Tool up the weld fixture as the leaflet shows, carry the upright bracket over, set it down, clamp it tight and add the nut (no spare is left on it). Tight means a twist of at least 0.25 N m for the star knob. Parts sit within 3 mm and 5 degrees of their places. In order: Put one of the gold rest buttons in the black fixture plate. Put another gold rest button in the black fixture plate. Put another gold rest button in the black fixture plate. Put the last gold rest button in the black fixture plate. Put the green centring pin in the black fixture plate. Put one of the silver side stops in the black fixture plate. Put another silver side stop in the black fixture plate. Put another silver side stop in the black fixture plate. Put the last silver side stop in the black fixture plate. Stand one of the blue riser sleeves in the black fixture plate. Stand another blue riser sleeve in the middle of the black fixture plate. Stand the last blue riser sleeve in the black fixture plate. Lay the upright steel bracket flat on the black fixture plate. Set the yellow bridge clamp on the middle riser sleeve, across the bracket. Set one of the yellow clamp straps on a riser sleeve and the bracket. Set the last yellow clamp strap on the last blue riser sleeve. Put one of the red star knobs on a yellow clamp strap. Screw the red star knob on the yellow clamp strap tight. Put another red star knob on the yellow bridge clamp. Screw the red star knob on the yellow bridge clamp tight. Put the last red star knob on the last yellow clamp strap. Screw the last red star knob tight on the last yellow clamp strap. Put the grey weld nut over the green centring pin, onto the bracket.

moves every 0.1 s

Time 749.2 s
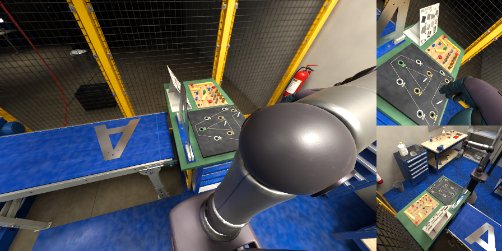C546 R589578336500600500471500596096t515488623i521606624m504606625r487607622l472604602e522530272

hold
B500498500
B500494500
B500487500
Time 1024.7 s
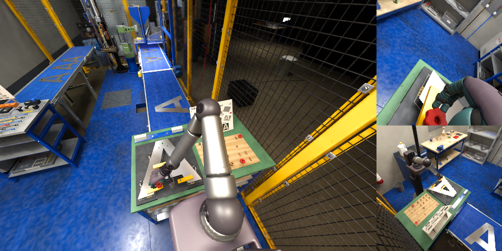C546 R447710321500600500404500473034t514522624i524570625m507571625r490543556l478542551e515582350

R501512499
R501511500
hold
R501503499
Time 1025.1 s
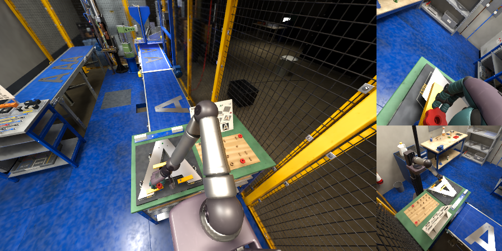C546 R447713321500600500404500473034t514522624i524570625m507571625r490543556l478542551e513585351

hold
Rt504534488i497484495m499484494
Rt505538486i497482495m499482493
Rt506541483i497480494m499480492
R501500500t506542483
R502500500500502500500
R501500499499516500500t506541483m498480492
R501500499499534500500t505540484e442478477
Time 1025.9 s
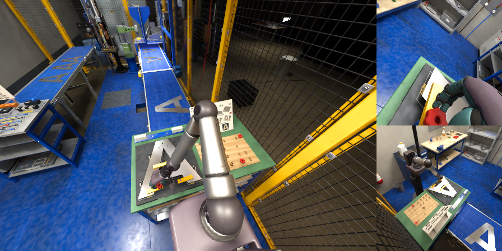C546 R447713321500600500403500478033t515522624i523570625m507571625r490543556l478542551e511584350

R500500499500551500500t505539485m499481492
R500499501501562500500t506538485i498481494e425489468
R501499502502568499500t508538486i498483495m500482493
R502500502503570499500t509537487i498484496m499483494e439507473
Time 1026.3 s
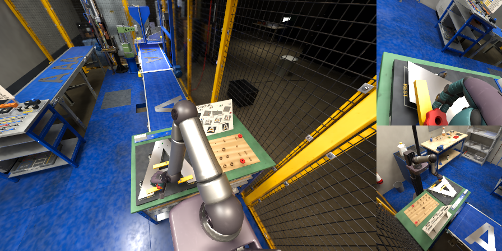C546 R447713321499600498408500539033t512521624i523569625m507570625r490543556l478542551e488579341

R503500502502571498500t508536488i498485496m499484494
R503500501502571499500t507535488
R503500501501571499500t505534488m499485494e465515483
R503499500501572499500t504534489i498486496m499486495
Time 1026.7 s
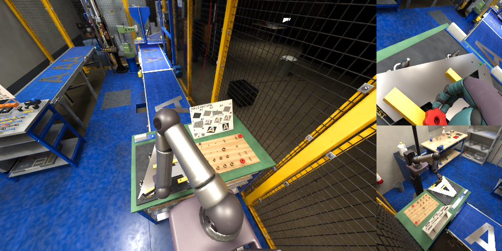C546 R447713322499600499463500593034t516521624i523569625m506570625r490543556l478542551e474583335

R502499499501572499500t504533489
R502499499500572499500t504534489i498485496e490522502
R502499499500572499500t504535488
R502500499500572499500t504536487m500485494
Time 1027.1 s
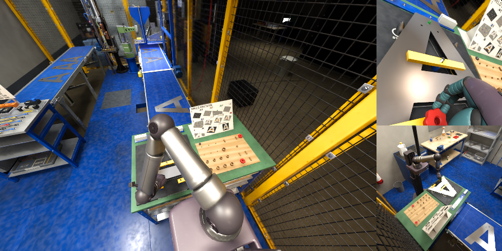C546 R448713322499600500541500591034t515521624i523569625m506570625r490543556l478542551e470589334

R502499499500572499500
R502499499500572500500
R502499499499572500500
R502499499499571500500
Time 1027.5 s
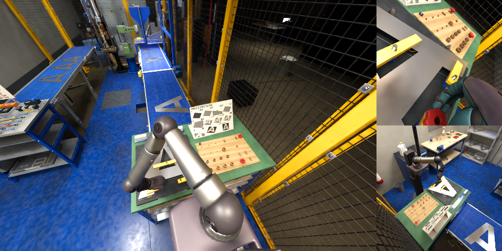C546 R448713322500600501594500534034t515521624i523569626m506570625r490543556l478542551e473595339

R502499499499571500500
R501499499500571500500
R501499499500572500500
R501499499499572500500
